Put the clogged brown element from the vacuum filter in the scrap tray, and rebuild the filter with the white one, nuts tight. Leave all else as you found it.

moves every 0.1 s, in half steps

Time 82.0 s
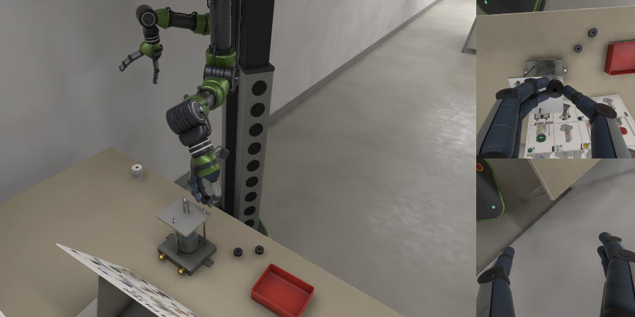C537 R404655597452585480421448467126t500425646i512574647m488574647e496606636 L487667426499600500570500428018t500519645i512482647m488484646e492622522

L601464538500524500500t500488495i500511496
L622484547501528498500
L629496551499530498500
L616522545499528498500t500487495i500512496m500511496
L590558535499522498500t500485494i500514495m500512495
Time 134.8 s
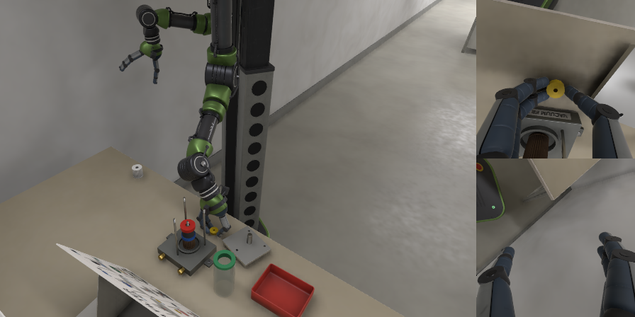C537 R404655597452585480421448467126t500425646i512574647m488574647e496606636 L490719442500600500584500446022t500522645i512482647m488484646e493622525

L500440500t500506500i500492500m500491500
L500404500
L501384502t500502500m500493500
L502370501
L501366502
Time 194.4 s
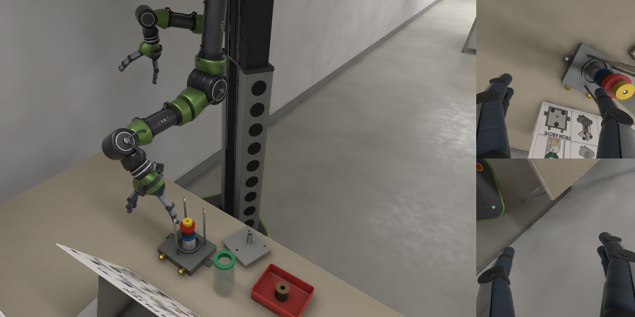C537 R403655597452585480421448467126t500425646i512574647m488574647e496606636 L447690433500600500595500468126t500572647i512426647m488426646e484622506

L567498528t500503499
L569500493
L546500459
L517500444
L481500446
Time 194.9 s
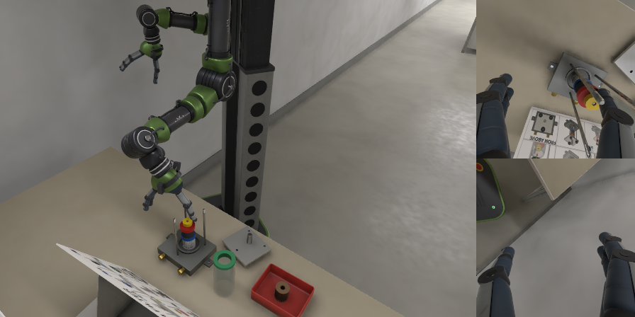C537 R404655597452585480422448467126t500425646i512574647m488574647e496606636 L459690433500600501595500468126t500577645i512426647m488426646e488622510

L451498454
L431500471
L428500491t500490505
L444502527t500487506
L475500557t500488505
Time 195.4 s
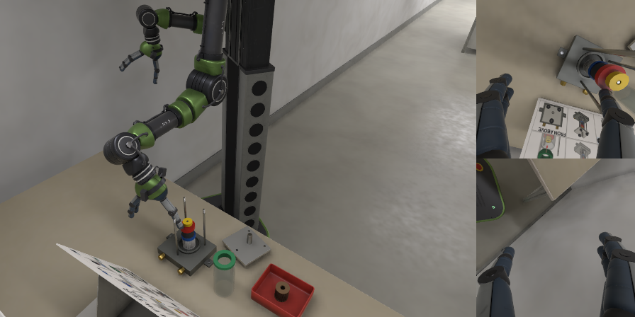C537 R404655597452585480421448467126t500425646i512574647m488574647e496606636 L448690427500600500595500468126t500576645i512426647m488426646e482621502

L515496569t500498501
L549496560t500502499
L567498528
L569500493t500503499
L545500461
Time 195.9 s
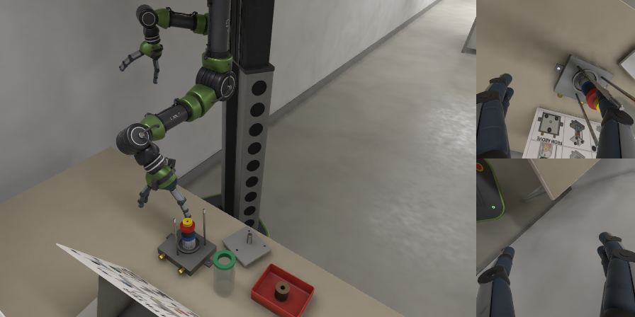C537 R404655597452585480421448467126t500425646i512574647m488574647e496606636 L456690437500600500595500468126t500574646i512426647m488426646e489622512

L515500444
L479500446
L451498454
L432498467t500494502
L429502487t500489505
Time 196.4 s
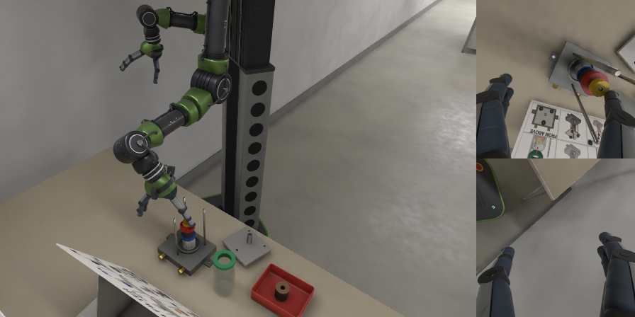C537 R404654597451585480422447467126t500425646i512574647m488574647e496606636 L454689427501600500595499469126t500585640i512426647m488426646e484622504

L445502523t500485506
L473502557t500487505
L513496569t500498501
L548498562t500503499
L566498530
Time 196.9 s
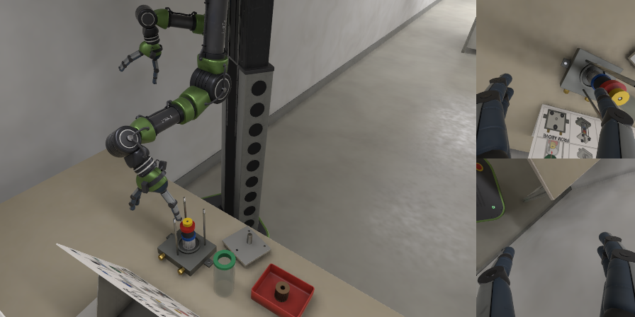C537 R403655597452585480421448467126t500425646i512574647m488574647e496606636 L450690435500600500595500468126t500573646i512426647m488426646e486622509

L568500495
L545500461
L517500442
L481500446
L450498452
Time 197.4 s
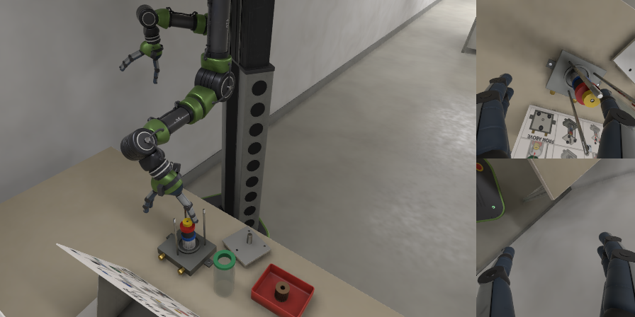C537 R404655597452585480422447467126t500425646i512574647m488574647e496606636 L459690431500600501595500469126t500579643i512426647m488426646e487622508

L431500467
L429500481t500490505
L458502486t500486507
L498502485t500488506
L534498483t500498501
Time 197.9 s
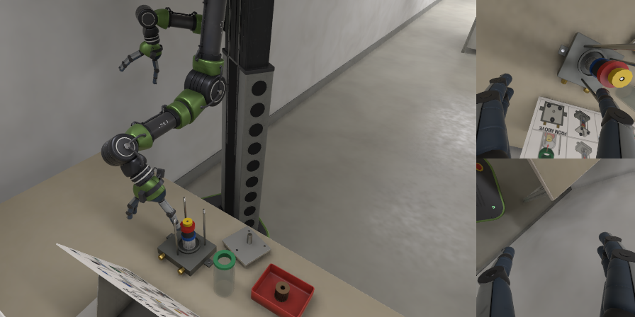C537 R403655597452585480421448467126t500425646i512574647m488574647e496606636 L449690425500600500595500468126t500573646i512426647m488426646e481621501

L553498489t500502499
L559498505
L556498517
L538498520
L519498512
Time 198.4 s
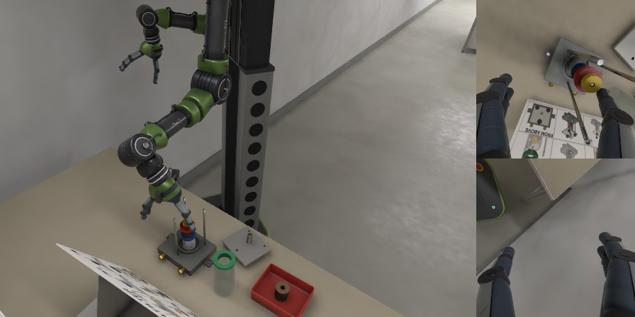C537 R404654597452585480421448467126t500425646i512574647m488574647e496606636 L460690426500600501595500468126t500575646i512426647m488426646e485622505

hold
hold
hold
L508500507500508500500t500496500i500504500m500505500
L516500511500516500500t500488500i500512500m500513500
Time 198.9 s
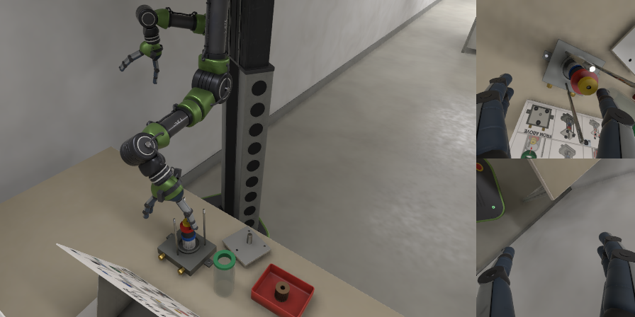C537 R404655597452585480421448467126t500425646i512574647m488574647e496606636 L460690426500600500594500467126t500574646i512427647m488427646e486622506

L523500513500522500500t500488500
L524500511498522499500t500489500i500511500m500511500
L524498505498516499500t500489500i500511500m500512500
L523500501t500489500i500511500m500512500
L521500494t500489500i500511500m500512500
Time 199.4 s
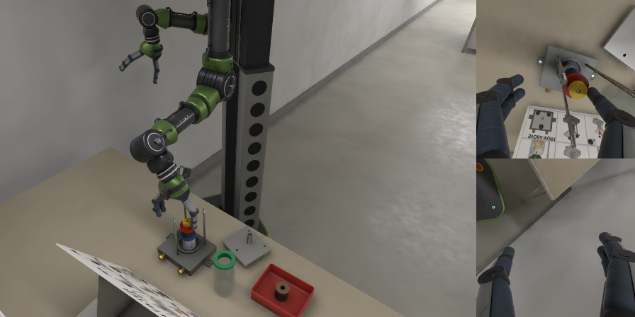C537 R404655597452585480421448467126t500425646i512574647m488574647e496606636 L465690428500600500589500455093t500556646i512445647m488446647e489622512

L521500494t500490500i500511500m500512500
L519500491t500489500i500511500m500512500
L519498491t500489500i500511500m500512500
L519498491t500489500i500511500m500512500
L521498494t500489500i500512500m500512500
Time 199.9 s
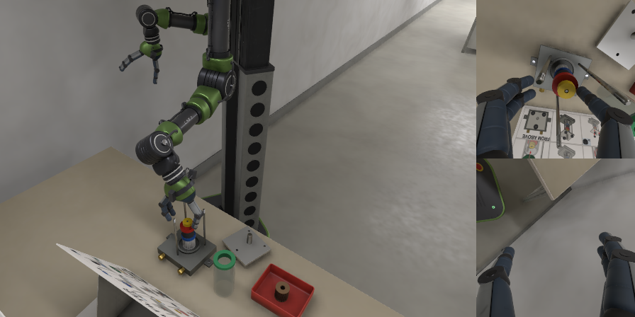C537 R404655597452585480421448467126t500425646i512574647m488574647e496606636 L469690426500600500589500455061t500540646i512460647m488463647e489622512

L521500494500500500500t500488500i500512500m500510500
L519500493t500494500i500505500m500505500
L514500494t500494500i500506500m500504500
Lt500496499i500503499m500503499
Lt500491497i500507498m500507498
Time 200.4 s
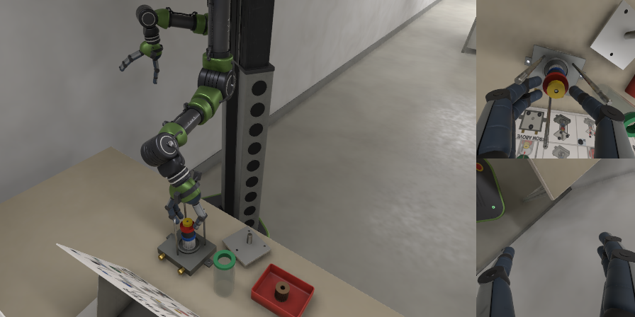C537 R404655597452585480421448467126t500425646i512574647m488574647e496606636 L472690425500600500589500455040t500529646i512471647m488473647e489622512

Lt500499500i500502500m500501500
L499498502
Lt500503501
hold
Lm500499500
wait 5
L500500500500496500500
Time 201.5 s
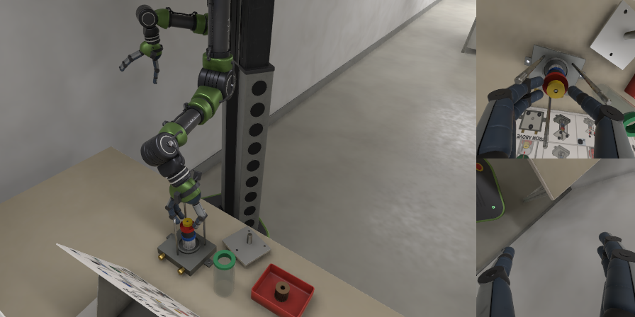C537 R404655597452585480421448467126t500425646i512574647m488574647e496606636 L472690425500600500589500455037t500528645i512473647m488474647e489622512

L500500500500478500500
L500500500500458500500
L500498500500460500500
hold
hold
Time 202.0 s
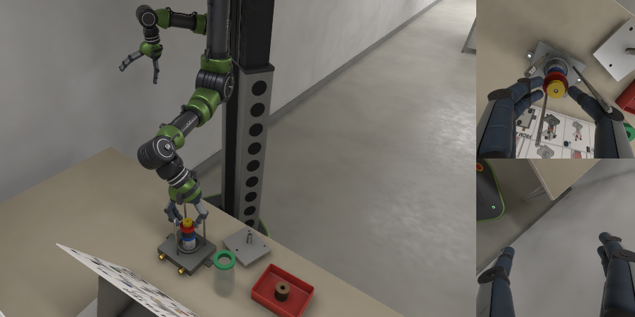C537 R404655597452585480421448467126t500425646i512574647m488574647e496606636 L472690424500600500596500474037t500528645i512473647m488474647e488622508

L501498502
hold
hold
hold
Lt500496500i500505500m500504500
Lt500495500m500505500
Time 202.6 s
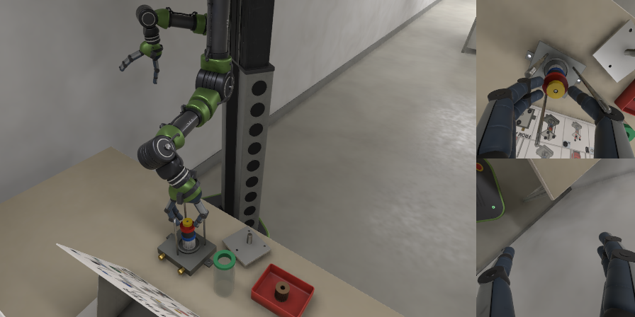C537 R404655597452585480421448467126t500425646i512574647m488574647e496606636 L472690425500600500597500474036t500527645i512474647m488474646e488622508

Li500506500
Lt500495500i500506500m500505500
Lt500495500i500506500m500505500
Lt500495500i500506500m500505500
Lt500501500i500506500m500505500
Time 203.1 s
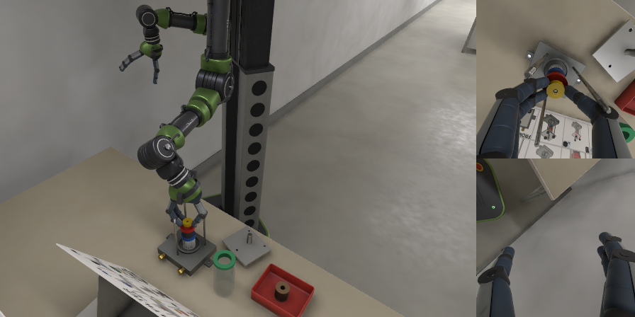C537 R404655597452585480421448467126t500425646i512574647m488574647e496606636 L472690425500600500597500474022t500521646i512482647m488481647e488622508

Li500501500m500505500
Lm500502500
Lt500485495i500510496m500508497
Lt500473488i500520492m500516493
Lt500473488i500520492m500517493
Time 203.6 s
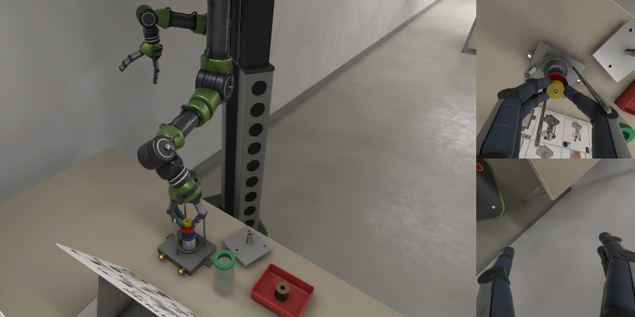C537 R404655597452585480421448467126t500425646i512574647m488574647e496606636 L472690425500600500597500474017t500519645i512484647m488485646e488622508

L500498500500502500500t500474488i500521491m500518492
L499498502500516500500
L499498502500534500500i500522490m500519491
L499498502500546500500t500471485i500524488m500521490
L499498502498552499500t500468483i500527487m500523489
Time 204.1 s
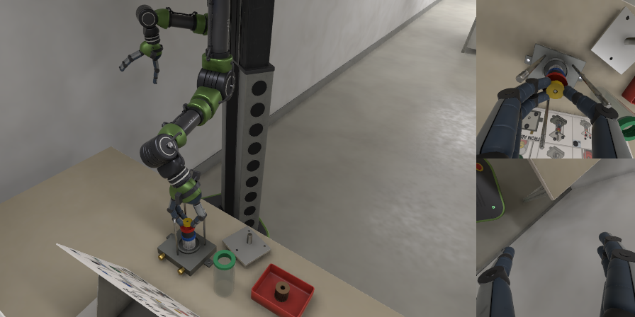C537 R404655597452585480421448467126t500425646i512574647m488574647e496606636 L473690425500600501590500457017t500519644i512485646m488485646e489622511

L499498502498552499500
L499498502498550499500t500475488i500520491m500518492
L500498500500536500500t500491497i500507498m500506498
L499498502500522500500t500501500i500499500m500499500
Lt500502500i500498500m500498500
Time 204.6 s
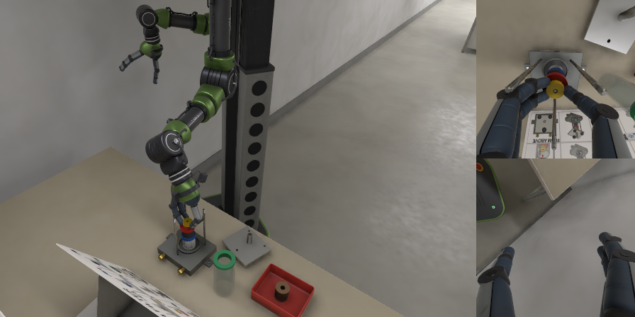C537 R404655597452585480421448467126t500425646i512574647m488574647e496606636 L472690425500600500576500435020t500521645i512483647m488484646e491622515

L499498502t500503500i500497500m500497500
Lt500503500i500497500m500496500
Lt500505500i500494500m500492500
Lt500505500m500494500
L500500500500496500500t500502500
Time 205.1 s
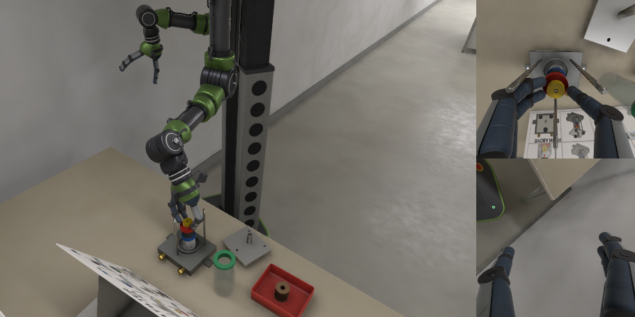C537 R404655597452585480421448467126t500425646i512574647m488574647e496606636 L472690425500600500575500434033t500527645i512477647m488477646e491622516

L500500500500474500500
L500500500500450500500
L500500500500432500500
L500500500500428500500
L502498501500446500500
